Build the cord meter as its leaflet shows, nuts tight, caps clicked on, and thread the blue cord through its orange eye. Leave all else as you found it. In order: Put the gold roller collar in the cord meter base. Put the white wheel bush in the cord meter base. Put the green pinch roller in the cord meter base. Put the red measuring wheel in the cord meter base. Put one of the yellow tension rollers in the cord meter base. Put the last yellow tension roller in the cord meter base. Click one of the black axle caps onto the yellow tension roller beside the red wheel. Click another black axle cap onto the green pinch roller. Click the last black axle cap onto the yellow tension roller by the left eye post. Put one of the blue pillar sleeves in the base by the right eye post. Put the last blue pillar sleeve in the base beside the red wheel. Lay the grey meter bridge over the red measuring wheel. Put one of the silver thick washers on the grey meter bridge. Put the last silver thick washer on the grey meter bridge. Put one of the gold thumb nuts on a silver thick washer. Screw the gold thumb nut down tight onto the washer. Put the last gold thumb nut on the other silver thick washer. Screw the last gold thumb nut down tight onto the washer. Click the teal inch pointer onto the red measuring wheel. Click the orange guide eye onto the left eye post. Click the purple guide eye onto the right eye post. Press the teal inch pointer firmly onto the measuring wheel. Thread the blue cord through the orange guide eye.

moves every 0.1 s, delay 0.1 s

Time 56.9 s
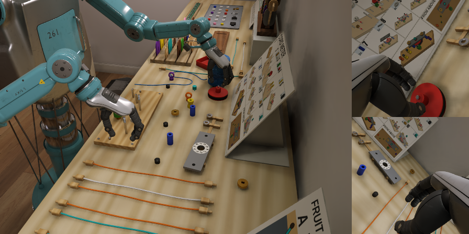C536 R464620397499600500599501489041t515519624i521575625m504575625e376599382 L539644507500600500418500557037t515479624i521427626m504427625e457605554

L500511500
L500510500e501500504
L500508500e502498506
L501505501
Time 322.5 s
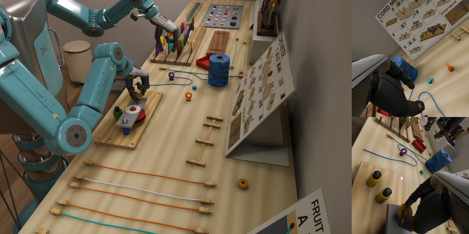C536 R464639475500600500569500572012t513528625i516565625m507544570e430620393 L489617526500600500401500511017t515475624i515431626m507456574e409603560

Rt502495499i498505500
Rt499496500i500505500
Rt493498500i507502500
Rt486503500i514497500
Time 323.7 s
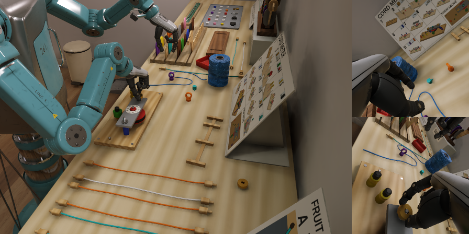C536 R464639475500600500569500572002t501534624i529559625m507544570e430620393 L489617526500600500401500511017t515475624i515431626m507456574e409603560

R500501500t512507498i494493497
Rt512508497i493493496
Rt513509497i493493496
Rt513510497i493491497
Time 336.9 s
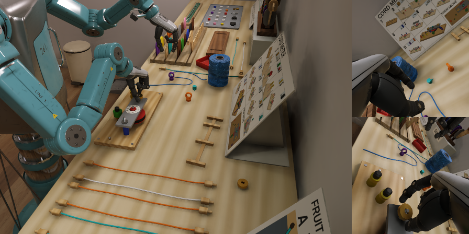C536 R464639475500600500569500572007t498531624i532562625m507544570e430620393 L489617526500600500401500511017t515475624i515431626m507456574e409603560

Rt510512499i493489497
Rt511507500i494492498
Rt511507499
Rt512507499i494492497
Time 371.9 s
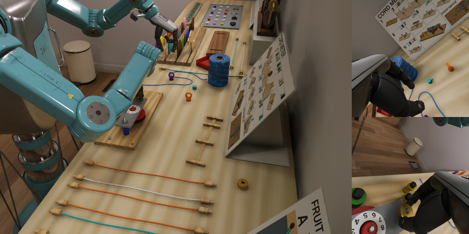C536 R464640475500600500465500594012t512528624i515565625m507545563e449603389 L489617526500600500401500511017t515475624i515431626m507456574e409603560

hold
R500500500500502500500t510522492
R500500500500503500500
hold
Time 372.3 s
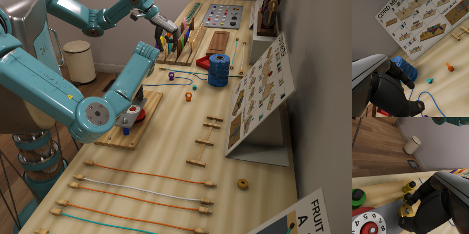C536 R464640475500600500468500595012t512528624i515565625m507545563e449604389 L489617526500600500401500511017t515475624i515431626m507456574e409603560

R500500500500502500500
R500500500500502500500
R500500500500503500500
R500500500500503500500
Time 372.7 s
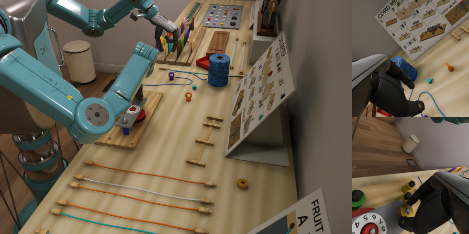C536 R464640475500600500470500595012t513528624i515565625m507545563e449604388 L489617526500600500401500511017t515475624i515431626m507456574e409603560

hold
R500500500500502500500t510523493
R500500500500503500500
R500500500500503500500
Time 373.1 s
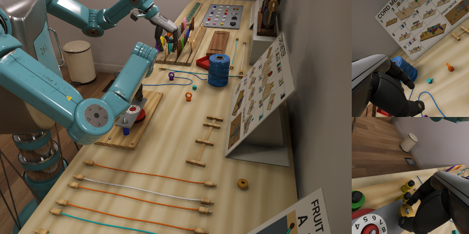C536 R464640475500600500472500596012t513528624i515564625m507545563e448604388 L489617526500600500401500511017t515475624i515431626m507456574e409603560

R501500500500503500500
Rt511523492
R500500500500503499500
hold
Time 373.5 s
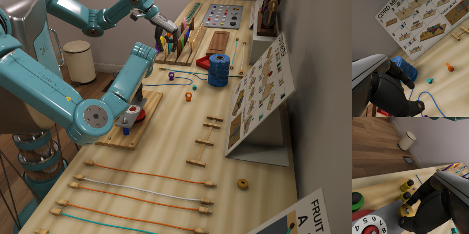C536 R464640475500600500475500597012t513528624i515565625m507545563e448604388 L489617526500600500401500511017t515475624i515431626m507456574e409603560

R500500499500503500500
hold
R500500500500503500500
hold
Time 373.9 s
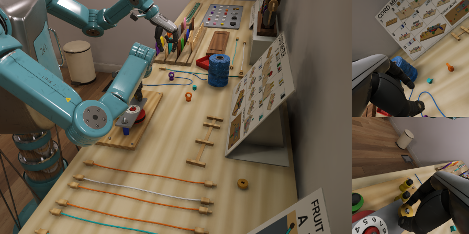C536 R464640475500600500478500597012t513528624i515565625m507545563e448605387 L489617526500600500401500511017t515475624i515431626m507456574e409603560

R500500500500503500500
Rt512523492
R500500500500503500500
hold
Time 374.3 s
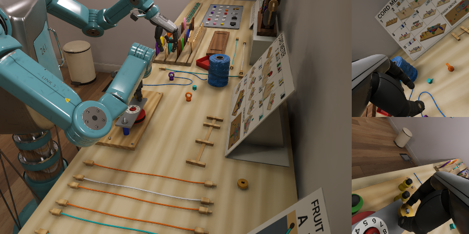C536 R464640475500600500480500598012t514528624i515565625m507545563e447605387 L489617526500600500401500511017t515475624i515431626m507456574e409603560

R500500500500502500500
hold
hold
R500500500500504500500
R500500500500506500500
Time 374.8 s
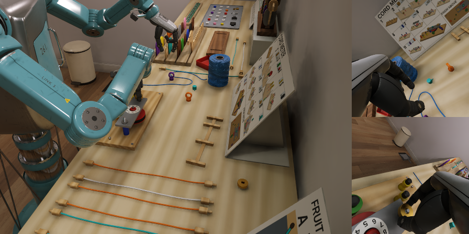C536 R464640475500600500482500598012t514528624i515565625m507545563e447605387 L489617526500600500401500511017t515475624i515431626m507456574e409603560

R500500500500506500500
R500500500500506500500
R500500499500507500500
R500500499500507500500
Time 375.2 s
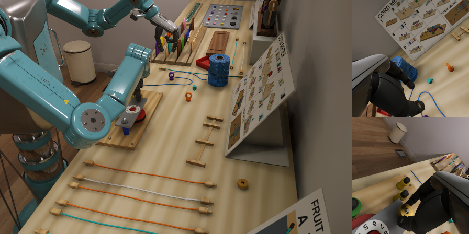C536 R464640475500600500489500599012t515528624i515565625m507545563e446606386 L489617526500600500401500511017t515475624i515431626m507456574e409603560

R500500500500506500500
R500500500500506500500
R500500500500507500500
R500500499500506500500
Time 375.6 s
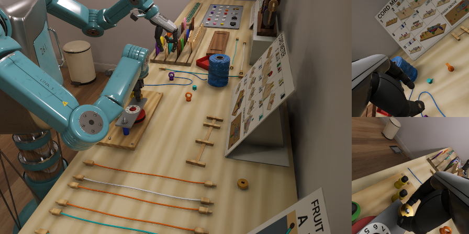C536 R464640475500600500497500600012t515528624i515565625m507545563e445607385 L489617526500600500401500511017t515475624i515431626m507456574e409603560

R500500499500504500500
hold
hold
R501500500500504500500t512527490i504477491
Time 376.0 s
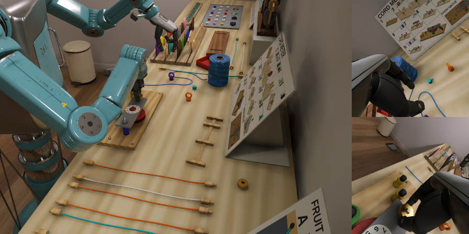C536 R464640475500600500501500600012t514528624i515565625m507545563e444607385 L489617526500600500401500511017t515475624i515431626m507456574e409603560

R501500500500506500500t512532487i505472489
R500500500500507500500i505472488
R500500500500507500500t512533486i504471487
R500500500500506500500
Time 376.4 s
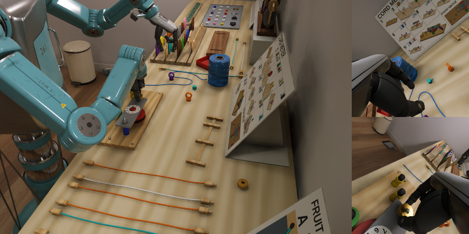C536 R464640475500600500507500600012t514528624i517565625m507545563e444608385 L489617526500600500401500511017t515475624i515431626m507456574e410603560

R499500500500506500500
R499500500500506500500t513532486i502470486
R499500500500507500500
R500500500499507500500
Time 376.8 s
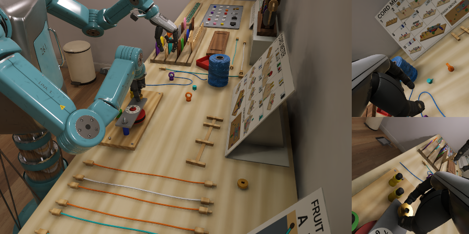C536 R464640475500600501515499599011t513528624i519565625m507545563e443609384 L489617526500600500401500511017t515475624i515431626m507456574e410603560

R500500500499506500500t514533486i503471487
R500500500500506500500
R500500500500507500500
R500500500500507500500
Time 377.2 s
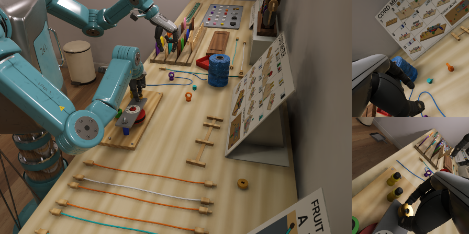C536 R464640475500600500522500598012t513528624i517565625m507545563e442610385 L489617526500600500401500511017t515475624i515431626m507456574e409603560

R500500500500507500500t516533485
R500500500500507500500
R500500500500506500500
R500500500500504500500
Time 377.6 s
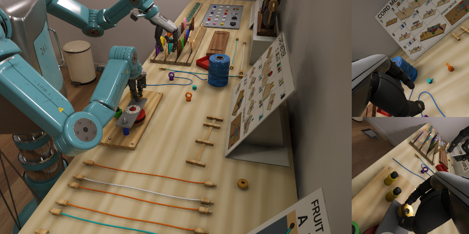C536 R464640475500600500530500595012t513528624i518565625m507545563e440611385 L489617526500600500401500511017t515475624i515431626m507456574e409603560

hold
Rt518533485
hold
Rt513526491i502476491
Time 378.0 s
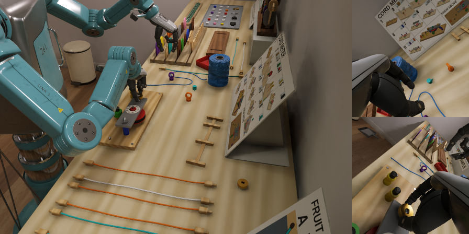C536 R464640475500600500532500595012t513528624i518565625m507545563e440611385 L489617526500600500401500511017t515475624i515431626m507456574e409603560

Rt505509498i500492498
R500500500500500500500t499500500i499500500
R499500500t500499500i499501500
Rt501498500i499502500
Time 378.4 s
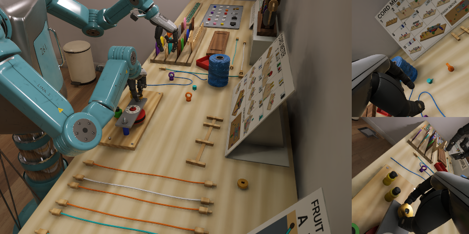C536 R464640475500600501532500595013t512527624i518565626m507545563e440611385 L489617526500600500401500511017t515475624i515431626m507456574e409603560

Rt502498500i500502500
Rt502493500i500506500m500500502
Rt502493500i498508500m500499506
Rt502496500i498506500
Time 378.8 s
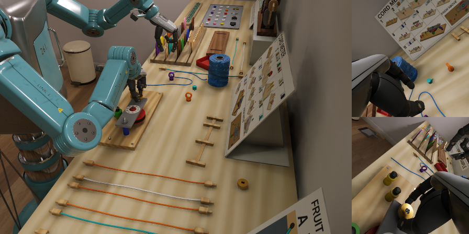C536 R464640475500600500532500595019t513523624i518569626m507545563e440611385 L489617526500600500401500511017t515475624i515431626m507456574e409603560

Ri498501500m499500506
Rm499500506
hold
hold
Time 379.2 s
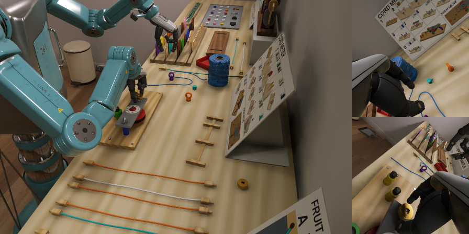C536 R464640475500600500532500595025t514519624i516574626m506544571e440611385 L489617526500600500401500511017t515475624i515431626m507456574e409603560

R500492500m500500501
R501485499
R505482494500503500500
R509484487500507500500
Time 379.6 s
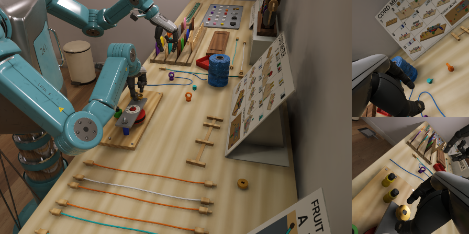C536 R464637475500600500532500595024t515519624i516574626m506544574e441610385 L489617526500600500401500511017t515475624i515431626m507456574e409603560

R516489478499512500500
R521495472500516500500
R524499468500518500500
R524499467500519500500
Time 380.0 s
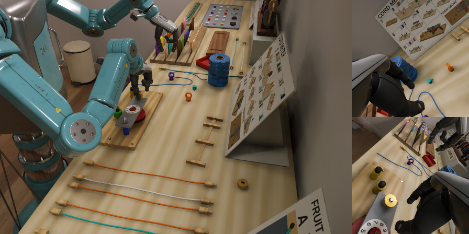C536 R469632468500600500544500590024t515519624i516574626m506544574e441609380 L489617526500600499401500511017t515475624i515431626m507456574e409603560

R524499467499518500500
R524500467499518500500
R525502465500518500500
R525502464500518500500
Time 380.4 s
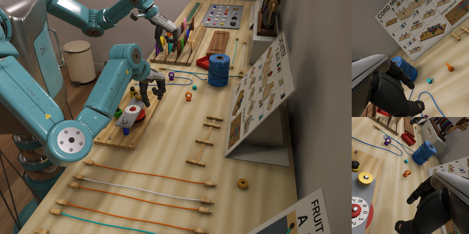C536 R481631453500600500569500572024t515519624i516574626m506544574e439608372 L489617526500600499401500511017t515475624i515431626m507456574e409603560

R525503463500518500500
R525503463499517499500
R526503463499517499500
R526503462500517500500
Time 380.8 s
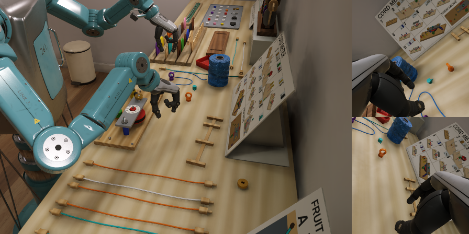C536 R492633437500600500585500552024t515519624i516574626m506544574e435606365 L489617526500600499401500511017t515475624i515431626m507456574e409603560

R525502462500517500500
R525502463500518500500e499493491
R526503463500518500500
R526503463499517499500
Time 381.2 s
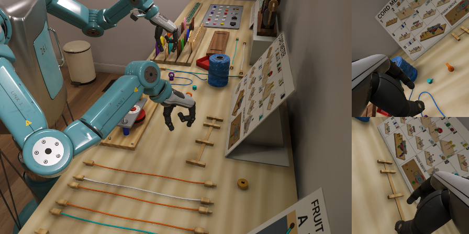C536 R503634421499600501596500528024t515519624i516574626m506544574e434604360 L489617526500600500401500511017t515475624i515431626m507456574e409603560

R526503464499517499500
R527503465500516500500
R531506469500514500500
R534509474499511500500
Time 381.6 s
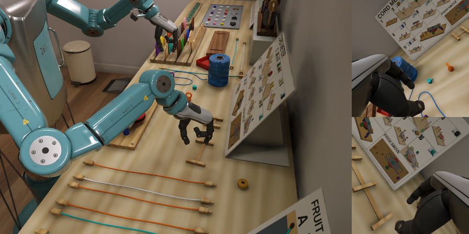C536 R515635406500600501600500504024t515519624i516574626m506544574e435602359 L489617526500600500401500511017t515475624i515431626m507456574e409603560

R537511478499509499500
R538511479500508499500
R538511479500508499500
R536512480499508499500i499500500
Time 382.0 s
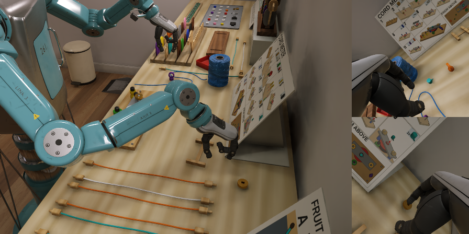C536 R530639396499600501599501489024t515519624i516574626m506544574e442600365 L489617526500600500401500511017t515475624i515431626m507456574e409603560

R530516485499506499500
R521519490
R512518495500501499500
R506514498
